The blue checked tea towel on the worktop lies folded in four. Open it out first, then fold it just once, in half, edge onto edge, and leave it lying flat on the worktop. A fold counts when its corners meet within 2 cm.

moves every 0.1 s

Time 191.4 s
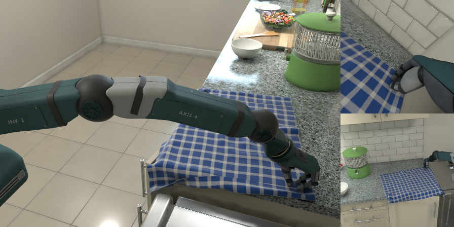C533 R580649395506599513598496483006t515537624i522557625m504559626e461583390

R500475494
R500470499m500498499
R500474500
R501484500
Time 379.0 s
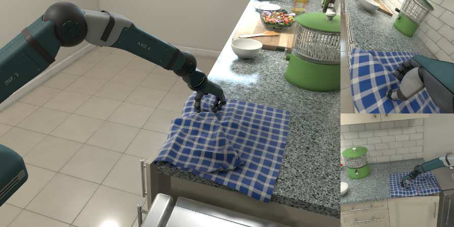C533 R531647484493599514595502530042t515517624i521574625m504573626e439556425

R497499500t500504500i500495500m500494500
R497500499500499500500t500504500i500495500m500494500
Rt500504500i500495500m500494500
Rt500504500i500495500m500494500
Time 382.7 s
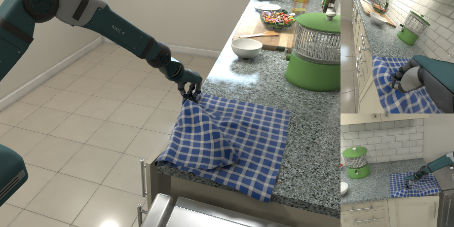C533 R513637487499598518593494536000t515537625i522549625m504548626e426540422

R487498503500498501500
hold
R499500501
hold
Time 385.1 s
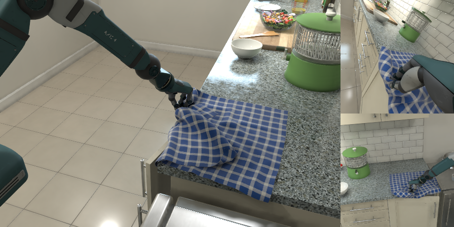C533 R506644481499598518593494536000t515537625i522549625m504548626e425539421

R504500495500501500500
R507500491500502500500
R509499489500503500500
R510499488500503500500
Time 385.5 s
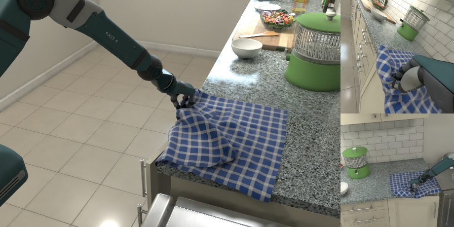C533 R509644479499598518594494534000t515537625i522549625m504548626e426539420

R509499487500503500500
R508500488500503500500
R505500493
hold
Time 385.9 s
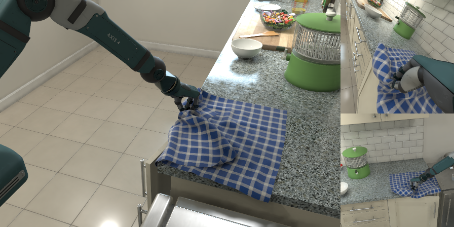C533 R512644474500598518595494530000t515537625i522549625m504548626e427539418

hold
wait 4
Rt505536481i496477487m501489492
Rt502516492i499495496m500504497
Rt500493499i499514500m500516500
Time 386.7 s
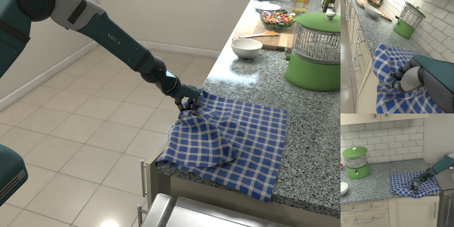C533 R512644474500598518595494530000t516538624i522551625m504549625e427539418

Rt500485500i500519500m500520500
Rt500481501i499520500m500519501
Rt499489501i500511500m500510500
Ri500503500m500503500
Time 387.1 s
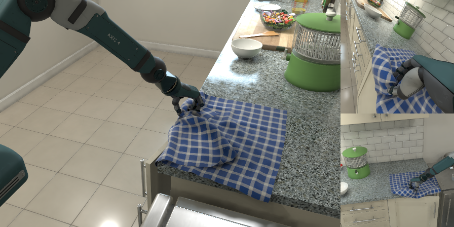C533 R512644474500598518595494530032t515523624i521571625m504570625e427539418

Rt500501500
R500499499t500501500
R500497499
R499492499
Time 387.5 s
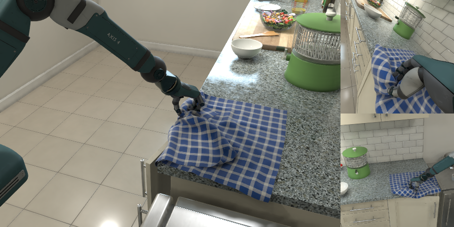C533 R512644474500598518595494530032t515523624i521570625m504570625e426539418

R499484500
R499479501499499500500
R502476502
R508478505498497500500
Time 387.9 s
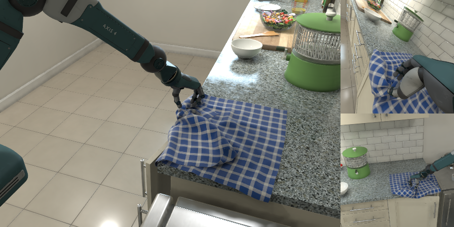C533 R512635474500598517595494532032t515523624i521570625m504570625e423536417

R516482509496495499500
R521487512495494499500
R521490513495494499500
R515493510497496499500
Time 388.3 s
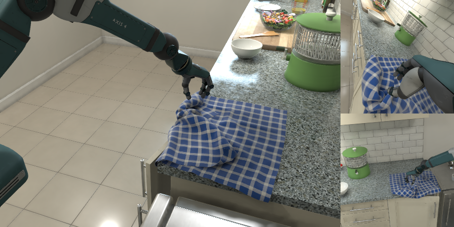C533 R520630479500599510592496539032t515524624i521570625m504570625e426539418

R507496505499498499500
hold
hold
hold
R502502501503503500500
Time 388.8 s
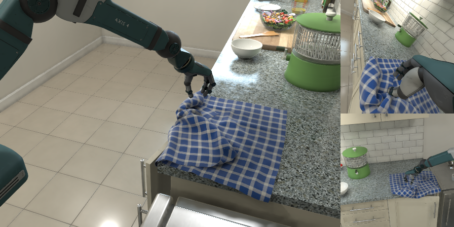C533 R521629480501599510591495540032t515524624i521570625m504570625e427540419

R504505502506507500500
R507508503510510500500
R508510504512511500500
R509510504513512500500
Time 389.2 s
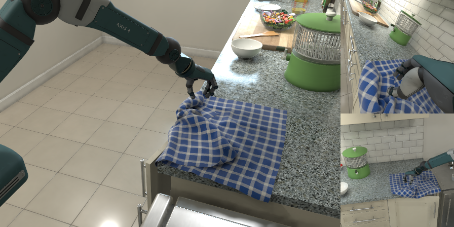C533 R523632481502598522596491528032t515524624i521570625m504570625e429541420

R510509504513512500500
R510509503513511500500
R509511503513511500500
R508518503512509500500
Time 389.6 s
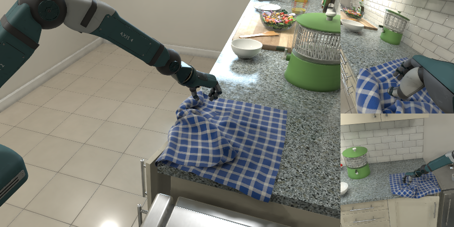C533 R528636484507592539599488510032t515524624i521570625m504570625e432544421

R507526503509507500500
R505528502505504500500
R502524500
R500514499
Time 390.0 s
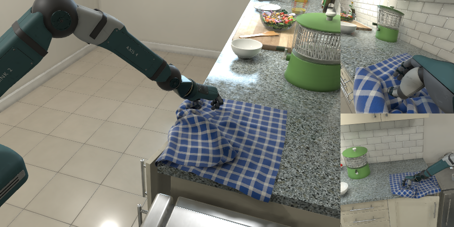C533 R530646485510588546599488502032t515524624i521570625m504570625e436550423

hold
hold
hold
R500502500
R500505500
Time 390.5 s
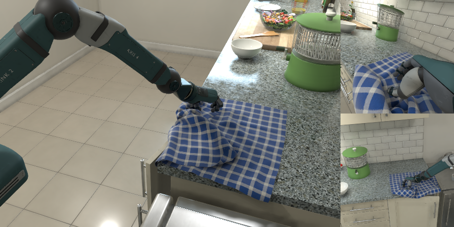C533 R530647485510588546599488502032t515524624i521570625m504570625e437551423

R499507500
R499506500
hold
R500503500t500499500
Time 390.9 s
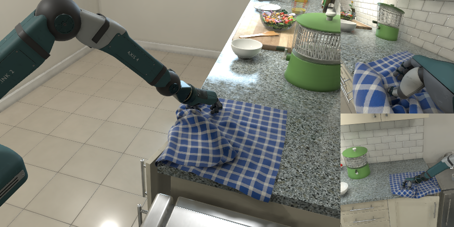C533 R529649484510588546599488502031t516524624i521570625m504570625e437552423

Rm500501500
hold
Rt499498500
Rt499498501
Rt499502501i500496500m500496501
Rt500503500
Rt500504500i500495500m500495500
Rt500505500i500495500m500494500
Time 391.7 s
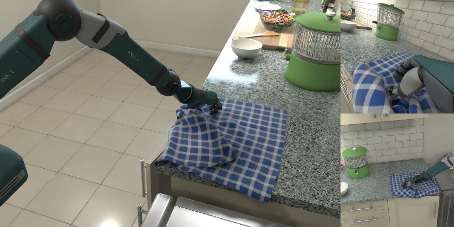C533 R530649484510588546599487502024t516527624i521566625m504567625e437552423

Ri500495500m500494500
Rt499504500i500495500m500495500
Rt499504500i500495500m500494500
Rt500505500i500495500m500495500
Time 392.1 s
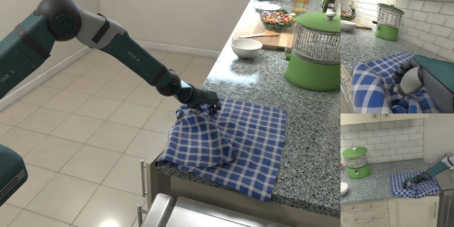C533 R530649484510588546599487502013t515532625i521559625m504561625e437552423

Rt500505500i500495500m500495500
Rt500505500i500495500m500495500
Rt500505500i500495500m500495500
Rt500505500i500494500m500501500
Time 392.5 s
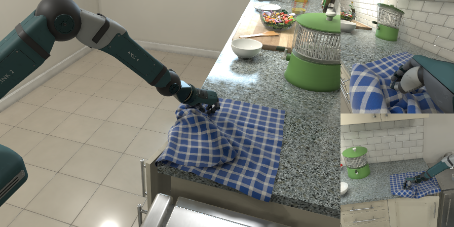C533 R530649484510588546599487502001t515538625i522554626m505555625e437552423

Rt500505500i500494500
Rt500505500i500494499
R499503501t500506499
Rt500506499
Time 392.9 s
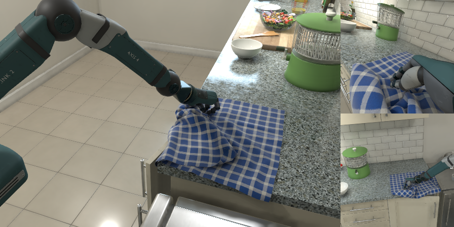C533 R530649484510588546599487502000t515541625i522550625m505557624e437552423

Ri499496499
Rt502514495i498490496m500498500
Rt504527487i497481491m500494498
Rt506539477i495472484m500489495
Rt508538476i495471483m500490495
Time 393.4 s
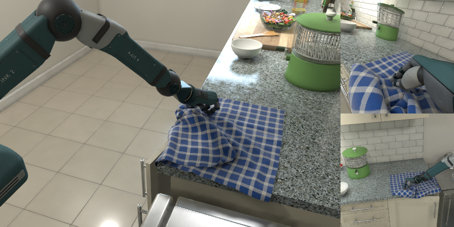C533 R530649485510588546599487502000t512548623i521547624m504555623e437552423

Rt509534478i496474484
Rt509532479i496478486
hold
Rt509531480
R500501500
R500494500
R500486500
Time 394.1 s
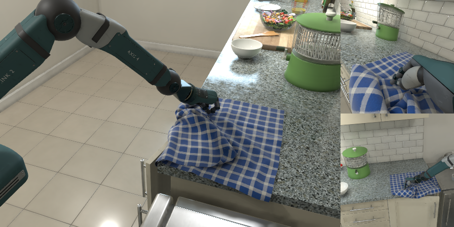C533 R530648485510588546599488502000t512551621i521542623m504555624e437551423

R500482500498498500500
R498485499496497499500
hold
R499497500499499500500i497482488
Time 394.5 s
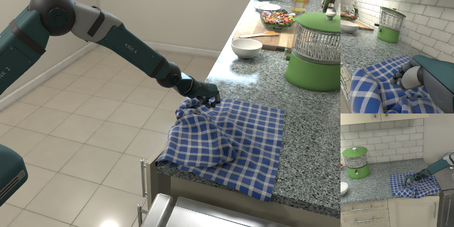C533 R529643484509590543599487505000t512551621i521542623m504556624e435548422

hold
hold
R499499500497498500500t508530481i497483489
R498498500495496500500t507518489i499492494m501495497
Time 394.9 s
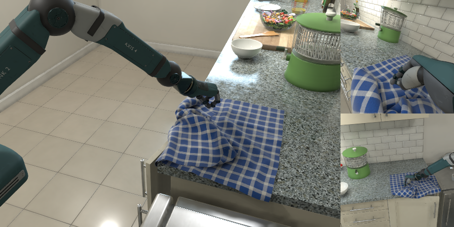C533 R529642484508591541599487508000t512551621i521542622m504556624e435548422

R497496500494495499500t504493500i501512502m500506500
R497496500494494499500t503474503i501523503m500513501
R497496499493494499500t504473504i501520503m500512502
R497496499493494500500i501521504
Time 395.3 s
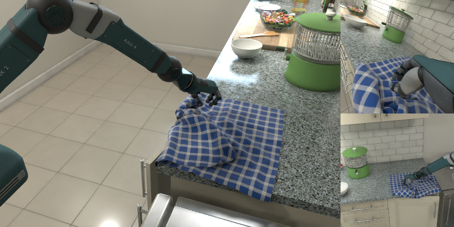C533 R528641484507594533598487517021t514530624i521563625m504568625e434547422

R496496499494495500500i500510501
R496496499494495499500
R497496499494494499500
R497496499494494499500
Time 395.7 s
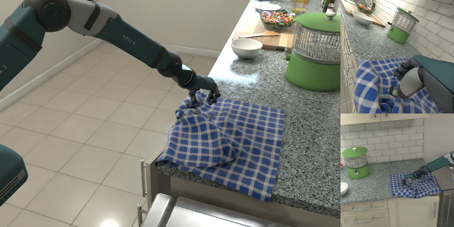C533 R526639483505597525596488526031t515524624i521570625m504570625e433546422

R497496500494494500500
R497496500494494500500
R498496500494494500500
R498497499494494499500
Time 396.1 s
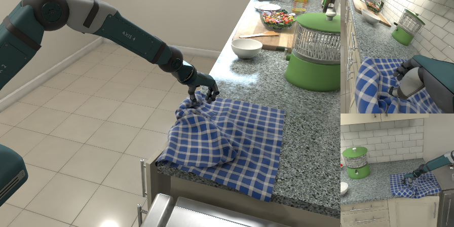C533 R525638482504598517593490534031t515524624i521570625m504570625e432545422

R497497500495494500500
R496496500495494500500
R496496500495494500500
R497497499495495500500
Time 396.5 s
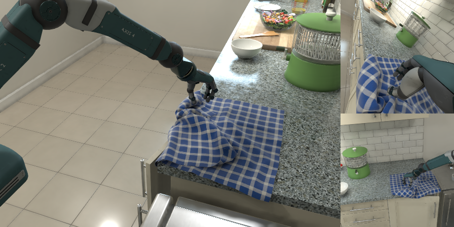C533 R524637482504599510590493542031t515524624i521570625m504570625e431544422

R498499500497497500500
hold
hold
hold
R500503500502502500500t500499500i500501500m500501500
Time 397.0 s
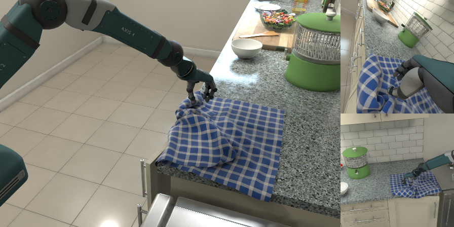C533 R524636482503600509590493544031t515524624i521570625m504570625e431544422

R501506500504504500500
R502508500506506500500
R502508501506507500500
R502507501507507500500
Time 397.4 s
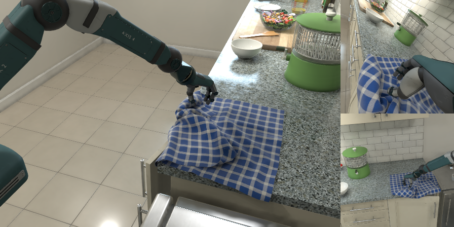C533 R524640483504599516593490536033t515523624i521571625m504571626e432545422

R502507501506506500500
R502507500506506501500
R502507501506506501500
R502507501507506500500
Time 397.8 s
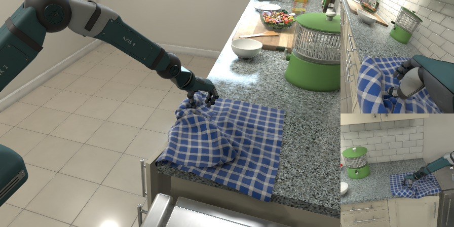C533 R525642483505597525596488527033t515523624i521571625m504571626e433546422

R502508501507506500500
R502508501507506501500
R501508502507506501500
R501507502506505500500
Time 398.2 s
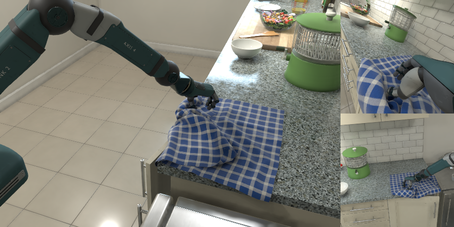C533 R526646484507594533598487517033t515523624i521571625m504571626e434548423

R501506501506504500500
R501504500504503500500
hold
hold
hold
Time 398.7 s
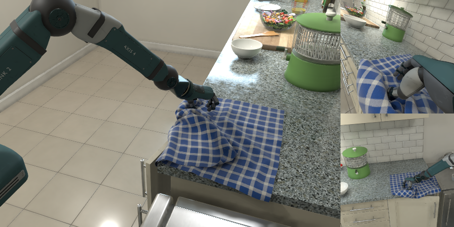C533 R526647485508592537598486513033t515523624i521571625m504571626e435549423

R500503499
R500505499
R500507499
R500505500
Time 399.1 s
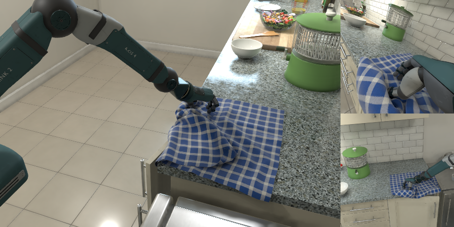C533 R526649484508592537598486513033t515523624i521571625m504571626e435550423

R500503500
hold
hold
R501503500t499499501
R501504500t499498501
hold
hold
Rt499498500
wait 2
Rt499504500i500495500m500494500
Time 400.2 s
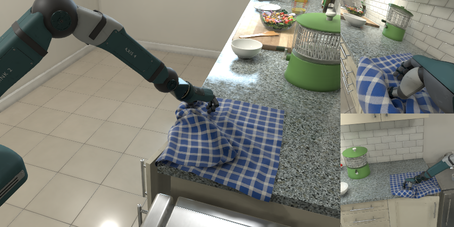C533 R526649484508592537598486513032t515523624i521571625m504571626e436550424

hold
Ri500495500m500494500
Rt499504500i500494500m500494500
Rt499504500i500495500m500494500
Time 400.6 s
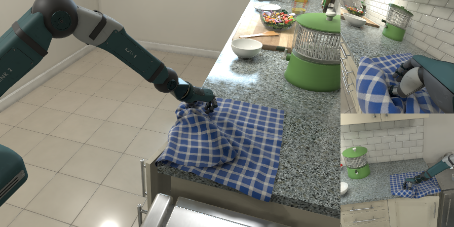C533 R526649485508592537598486513020t516528624i521564626m504563626e436550424

Rt499504500i500494500m500494500
Rt499504500i500494500m500494500
Rt499504500i500494500m500494500
Rt500505500i500494500m500499500
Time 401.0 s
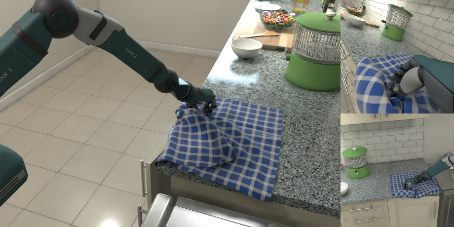C533 R527649484509592537598485513009t515533624i521557626m504557626e436550424

Rt500505500i500494500
Rt500505500i500494500
Rt500505500i500493499m500501500
Rt500505500
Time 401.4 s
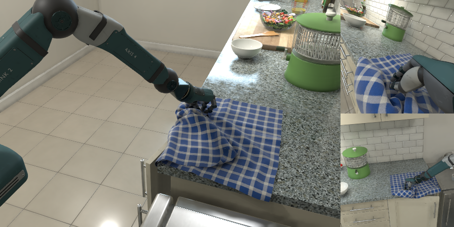C533 R526649484509592537598486513003t515537625i522551626m504558625e436550424

Rt500506499i499495498
Rt500508499
Rt500508499
hold
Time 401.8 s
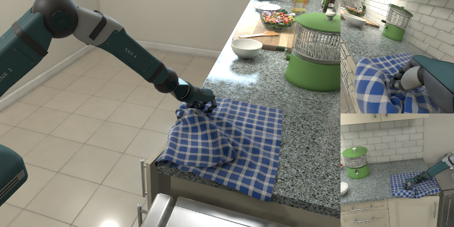C533 R526649484508592537598486513000t515539626i521547625m504559625e436550424

Rt500509499
R500500500498499501500t501513496i499493498m500497499
R501496500497498501500t503527488i498485493m500492497
R501492500496497500500t505541478i496475486m501486494
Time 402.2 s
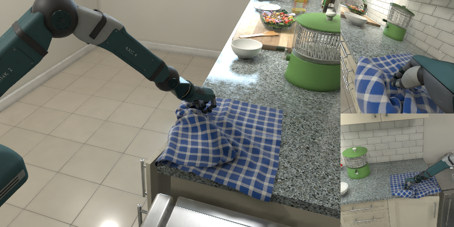C533 R526648484507593535598487515000t512546624i521549625m504554624e435550423

R501489499496496499500t508542475i496471483m501487494
R500489499496496499500t509537478
R501490499496497500500i496476485
R501490500496497500500
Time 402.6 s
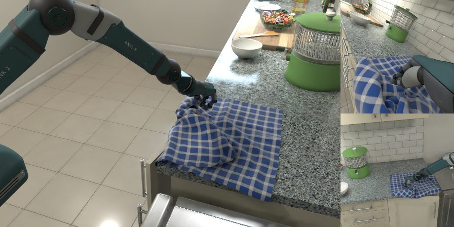C533 R527644484506595530597487521000t512550622i521544624m505555624e434548423

R501490500496497500500t507524486i498486492m500491496
R500493500497498500500
Rt509533478i497479487m500487494
hold
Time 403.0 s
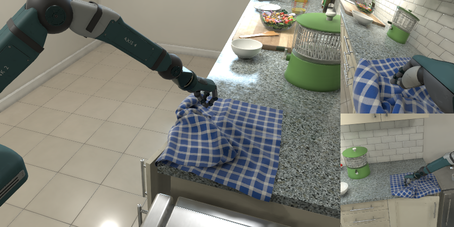C533 R527642484505596527596488524000t511552621i521544623m502555624e433547422

Rt509532479
Rt509530480i498481488m503489494
R500499501497497500500t507518488i499490493m503495496
R500498503494495501500t504489501i501517503m501510500
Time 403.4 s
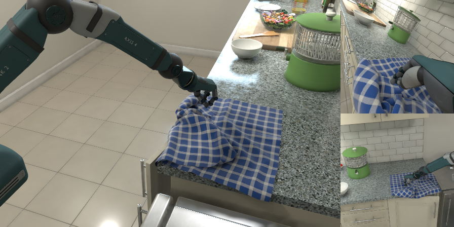C533 R527641484505597524596489526000t512553620i520544622m503556624e434547422

R500497505492492501500t503461505i502533504m500520501
R500497507490491501500i502535504m500524502
R500497507490490502500t504464504i501527502m501520501
R501497508490490502500i499513499
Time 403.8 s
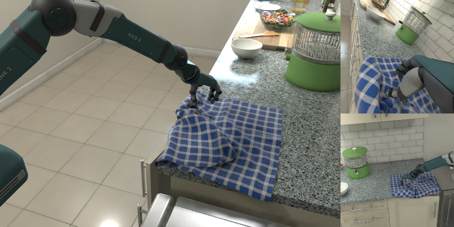C533 R527640486500599512592495539050t515515625i522578626m504581626e434549424

R501497507490490502500
R500497507490489502500i499504500
R499501506491490502500
R500504506492491502500
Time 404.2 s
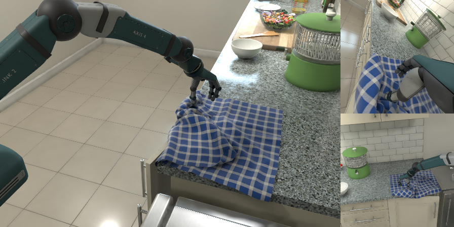C533 R527640488497600498585504552058t515510624i521583625m504584625e436553427

R500512503495494501500
R501518502497497500500
R500519500499499500500
R501514500
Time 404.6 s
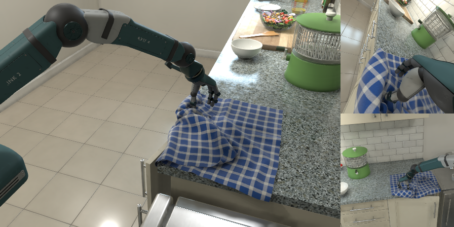C533 R527646488496600494583507556058t515510624i521584625m504584625e439557429

R500508499
hold
R500500500
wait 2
R500501500
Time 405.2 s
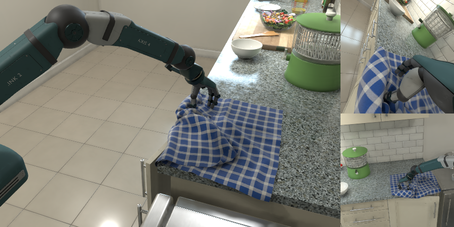C533 R527648488496600494583507556058t515510624i521584625m504584625e439558429

R499502501
R499502501
hold
hold
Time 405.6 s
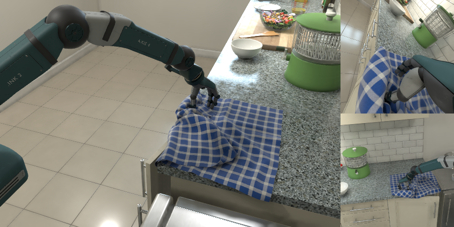C533 R527649488496600494583507556058t515510624i521584625m504584625e439558429

R498501499t500510500i500491500m500490500
R496501499t500513500i500488500m500488500
R496500498t500512500i500488500m500488500
R496500498t500502500i500498500m500499500
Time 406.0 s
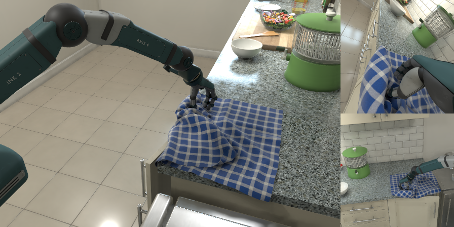C533 R526649488496600494583506556034t515522625i521572626m504572626e438557429

R496501497t500505499i500496499m500498499
R496501497t500499500i500498500m500499500
R497499497t500504499i500495499m500496499
R497499498t500501500i500498500m500497500
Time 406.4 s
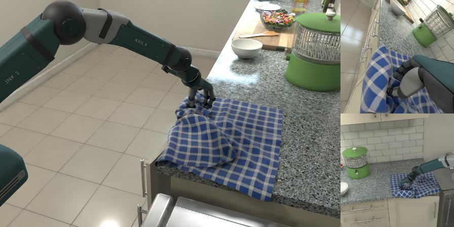C533 R524649487496600494583506556030t515524624i521569625m504570625e438556428

Rt500503500m500499500
Rt500498500i500502500m500501500
Rt500503500i500498500m500499500
Rt500499500i500501500m500501500
Rt500504500i500498500m500499500
Rt500499500i500501500
Rt500504500i500496500m500496500
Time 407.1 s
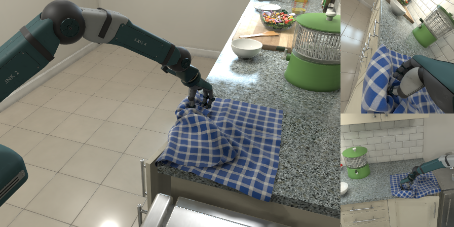C533 R524649487496600494583507556027t515526624i521568625m504569625e437555428

R499499499t500504500m500496500
R497498498i500496500m500496500
R497497498t500503500i500496500m500496500
R496498498t500503500i500496500m500496500
